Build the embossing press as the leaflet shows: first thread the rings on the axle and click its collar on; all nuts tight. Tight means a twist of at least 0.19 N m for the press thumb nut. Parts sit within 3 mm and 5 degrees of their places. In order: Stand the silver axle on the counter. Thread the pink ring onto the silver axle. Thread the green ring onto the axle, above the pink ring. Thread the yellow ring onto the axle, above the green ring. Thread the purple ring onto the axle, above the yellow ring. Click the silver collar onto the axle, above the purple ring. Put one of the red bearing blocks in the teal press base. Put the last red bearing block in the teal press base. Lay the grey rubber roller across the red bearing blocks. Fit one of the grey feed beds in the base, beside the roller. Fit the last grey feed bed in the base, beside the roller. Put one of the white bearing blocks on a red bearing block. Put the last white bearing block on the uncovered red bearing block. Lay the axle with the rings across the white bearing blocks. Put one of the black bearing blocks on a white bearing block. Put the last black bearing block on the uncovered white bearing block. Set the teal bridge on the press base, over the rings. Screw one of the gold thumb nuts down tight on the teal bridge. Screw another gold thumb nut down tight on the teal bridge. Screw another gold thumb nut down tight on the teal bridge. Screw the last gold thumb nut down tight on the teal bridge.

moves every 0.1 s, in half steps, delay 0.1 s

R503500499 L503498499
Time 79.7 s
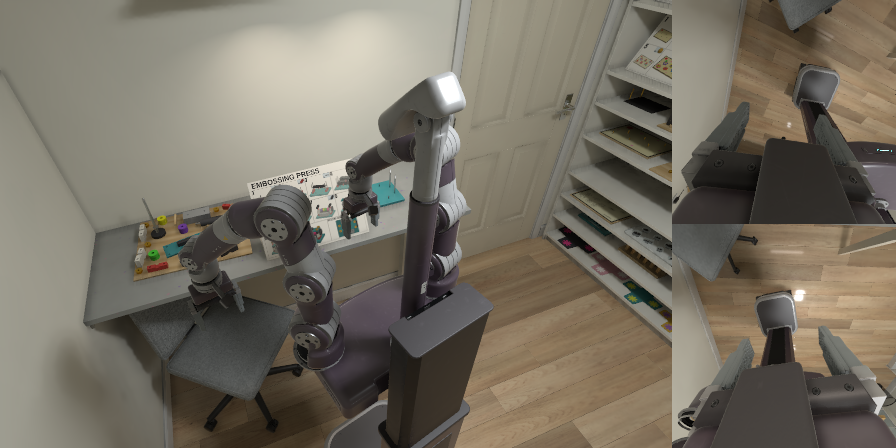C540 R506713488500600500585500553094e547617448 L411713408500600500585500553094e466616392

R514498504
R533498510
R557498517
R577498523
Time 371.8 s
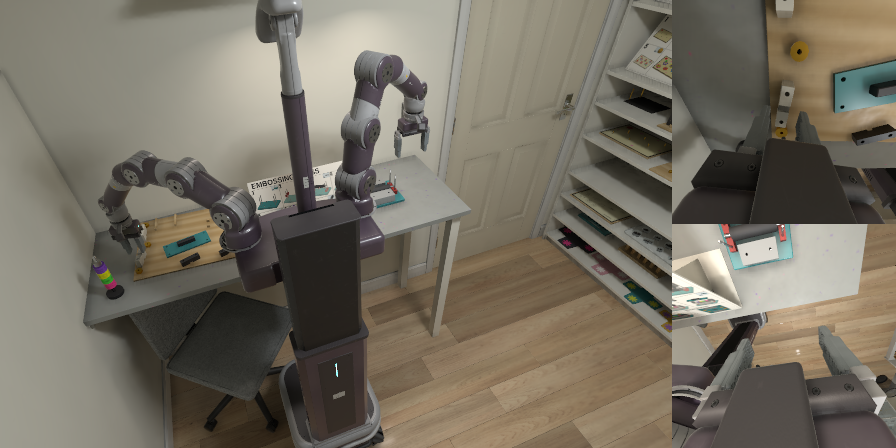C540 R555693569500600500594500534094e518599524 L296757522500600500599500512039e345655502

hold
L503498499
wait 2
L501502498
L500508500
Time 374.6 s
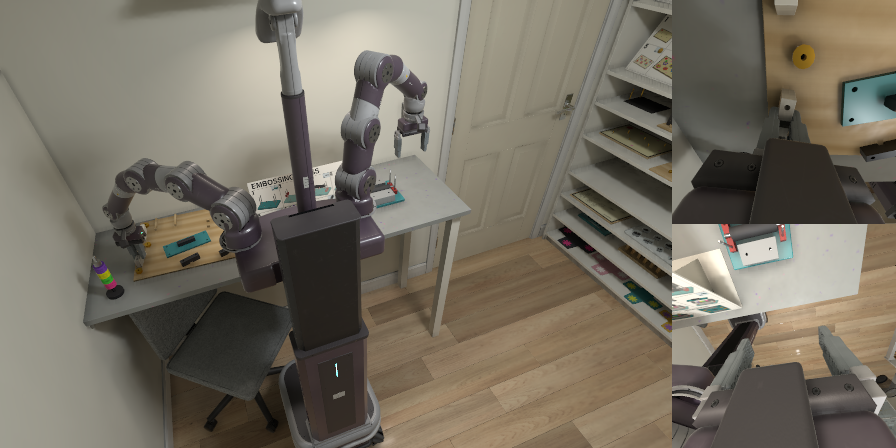C540 R555693569500600500594500534094e518599524 L295765522500600500599500513017e344662503

L503484499
L503478499
L503472497
L503464499
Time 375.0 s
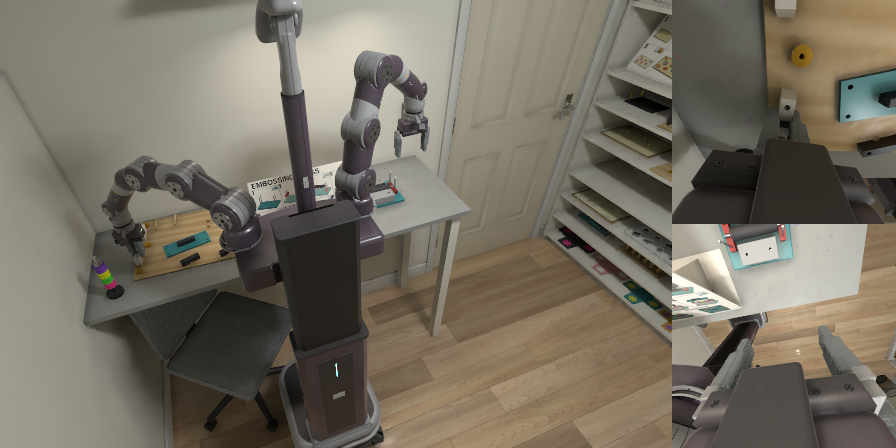C540 R555693569500600500594500534094e518599524 L295761522500600500599500513017e344659503

L505460497
L513458500
L525458502
L539448502
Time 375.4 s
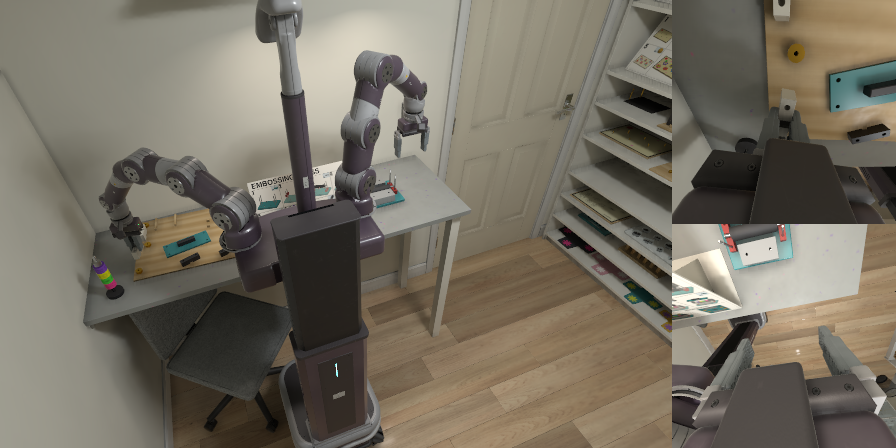C540 R555693569500600500594500534094e518599524 L298753523500600500599500513017e347651502

L550438502
L556436502
L561440499
L568446493501496498500
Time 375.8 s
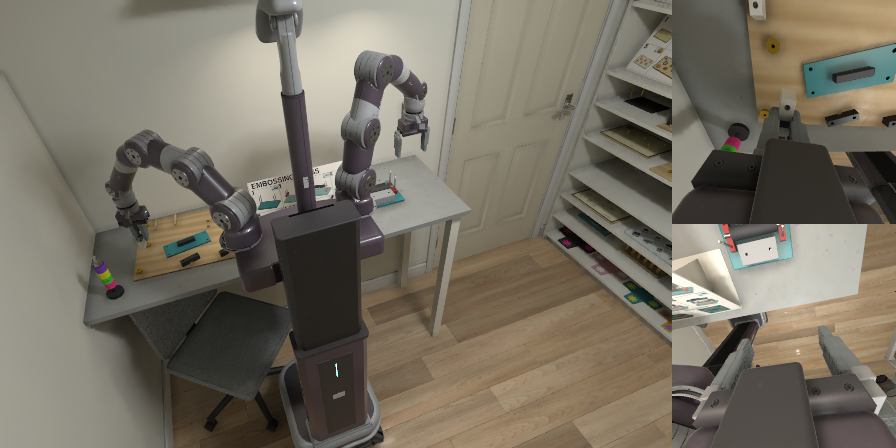C540 R555693569500600500594500534094e518599524 L309740523499600500599501513017e356635501

L571456488499494497500
L575462483499492497500
L578468481501490498500
L578472479501490498500
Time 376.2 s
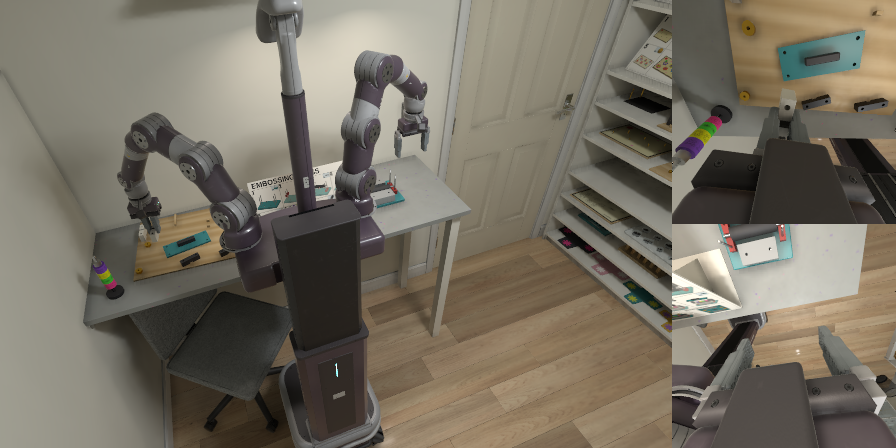C540 R555693569500600500594500534094e518599524 L325732520499600500598501519017e367623498

L579472477499492497500
L579472477499492497500
L578472479499492497500
L578472479501490498500
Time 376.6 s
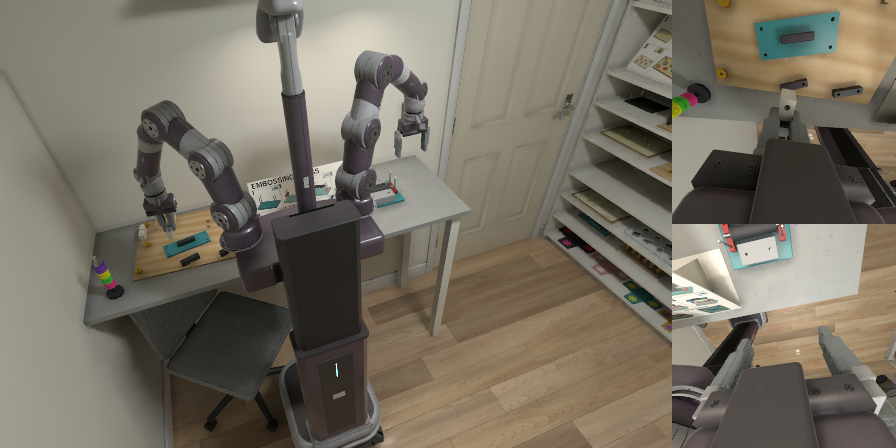C540 R555693569500600500594500534094e518599524 L343726516499600500597501525017e380613494

L578472479501490498500
L578472479499492497500
L573472482499492497500
L556480485501494498500
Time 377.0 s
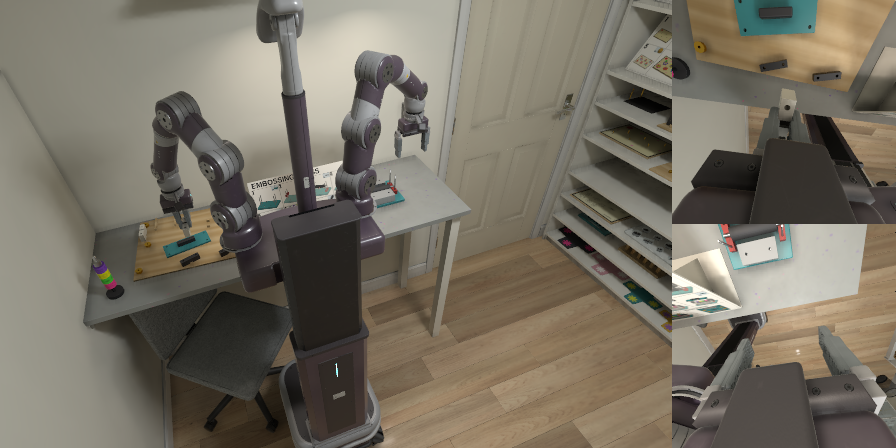C540 R555693569500600500594500534094e518599524 L359720512499600500595501532017e393606488

L535488490501496498500
L516494495
hold
hold
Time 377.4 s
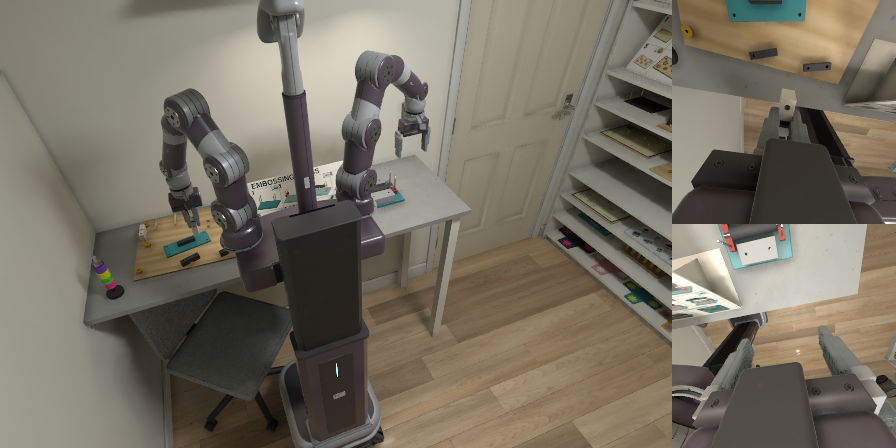C540 R555693569500600500594500534094e518599524 L364718510500600500594500533017e397605486

hold
hold
hold
B500499500
B500495500
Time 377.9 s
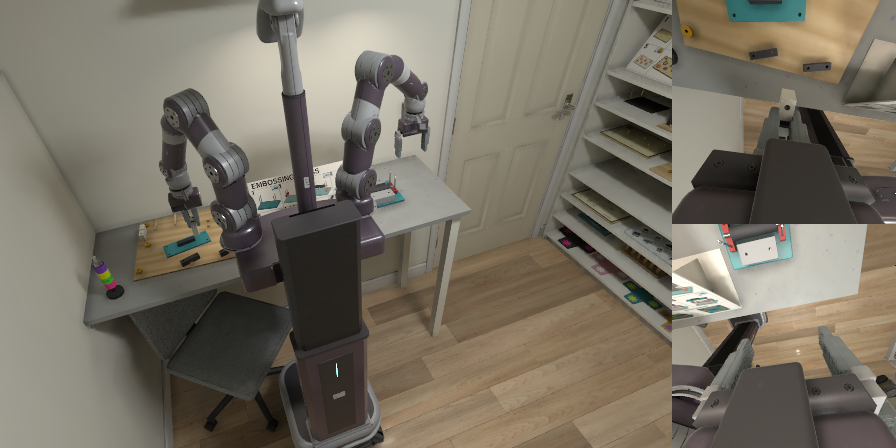C540 R555693569500600500594500534094e518599524 L364718510500600500594500533017e397605486

B499489500
B498482500
B497476500
B497471500
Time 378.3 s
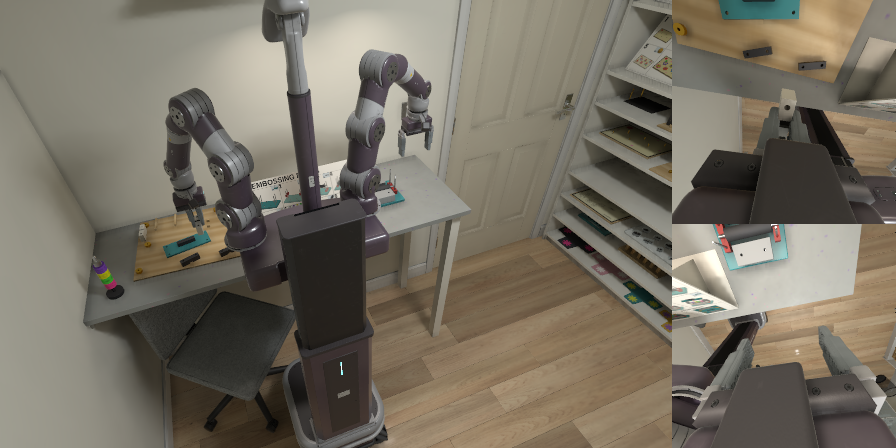C540 R562692571500600500594500534094e525599526 L371719512500600500594500533017e405605488

B497466500
B496461500
B496456500
B496451500
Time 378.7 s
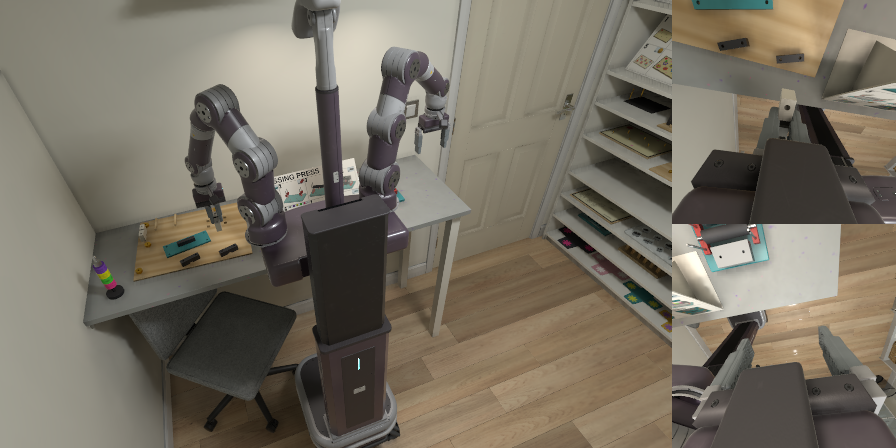C540 R579693575500600500594500534094e542599530 L387718516500600500594500533017e421605492

B495447500
B494443500
B494440500
B494437500
